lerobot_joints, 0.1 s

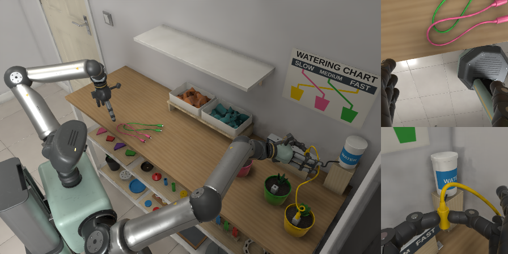R joints 120 26 -123 68 -48 -39 -120, 873 -334 238, 88 -43 -20, -44 -90 0, 8, tips 0 -14 129, 23 78 145, 0 11 130, -23 77 145. L joints 17 144 -6 120 -73 52 -153, 327 454 168, 0 0 -100, 0 -100 0, 126, tips 0 76 145, 23 -74 147, 0 -74 147, -23 -74 147. Torso joints 507. Base. Camera 86 -764 1107, 38 63 -68, 85 -53 -3
{"right_j1.pos": 120.3, "right_j2.pos": 26.1, "right_j3.pos": -122.6, "right_j4.pos": 68.5, "right_j5.pos": -47.9, "right_j6.pos": -39.3, "right_j7.pos": -120.2, "right_grip.pos": 6, "right_thumb_x.pos": 0.0, "right_thumb_y.pos": -14.2, "right_thumb_z.pos": 128.6, "right_index_x.pos": 23.0, "right_index_y.pos": 77.6, "right_index_z.pos": 145.4, "right_middle_x.pos": 0.0, "right_middle_y.pos": 11.0, "right_middle_z.pos": 130.4, "right_ring_x.pos": -23.0, "right_ring_y.pos": 77.1, "right_ring_z.pos": 145.0, "left_j1.pos": 17.0, "left_j2.pos": 143.6, "left_j3.pos": -5.9, "left_j4.pos": 119.8, "left_j5.pos": -72.8, "left_j6.pos": 51.6, "left_j7.pos": -153.3, "left_grip.pos": 100, "left_thumb_x.pos": 0.0, "left_thumb_y.pos": 75.7, "left_thumb_z.pos": 144.9, "left_index_x.pos": 23.0, "left_index_y.pos": -74.1, "left_index_z.pos": 146.5, "left_middle_x.pos": 0.0, "left_middle_y.pos": -74.1, "left_middle_z.pos": 146.5, "left_ring_x.pos": -23.0, "left_ring_y.pos": -74.1, "left_ring_z.pos": 146.5, "t1.pos": 507.2, "forward.pos": 0.0, "left.pos": 0.0, "turn_left.pos": 0.0}

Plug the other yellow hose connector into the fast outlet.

{"right_j1.pos": 123.2, "right_j2.pos": 28.8, "right_j3.pos": -120.3, "right_j4.pos": 71.9, "right_j5.pos": -54.0, "right_j6.pos": -36.8, "right_j7.pos": -119.0, "right_grip.pos": 0, "right_thumb_x.pos": 0.0, "right_thumb_y.pos": -4.8, "right_thumb_z.pos": 123.4, "right_index_x.pos": 23.0, "right_index_y.pos": 77.5, "right_index_z.pos": 145.5, "right_middle_x.pos": 0.0, "right_middle_y.pos": -4.6, "right_middle_z.pos": 121.0, "right_ring_x.pos": -23.0, "right_ring_y.pos": 78.4, "right_ring_z.pos": 144.6, "left_j1.pos": 17.0, "left_j2.pos": 143.6, "left_j3.pos": -5.9, "left_j4.pos": 119.9, "left_j5.pos": -72.8, "left_j6.pos": 51.6, "left_j7.pos": -153.3, "left_grip.pos": 100, "left_thumb_x.pos": 0.0, "left_thumb_y.pos": 75.7, "left_thumb_z.pos": 144.9, "left_index_x.pos": 23.0, "left_index_y.pos": -74.1, "left_index_z.pos": 146.5, "left_middle_x.pos": 0.0, "left_middle_y.pos": -74.1, "left_middle_z.pos": 146.5, "left_ring_x.pos": -23.0, "left_ring_y.pos": -74.1, "left_ring_z.pos": 146.5, "t1.pos": 507.1, "forward.pos": 0.0, "left.pos": -0.1, "turn_left.pos": 0.0}
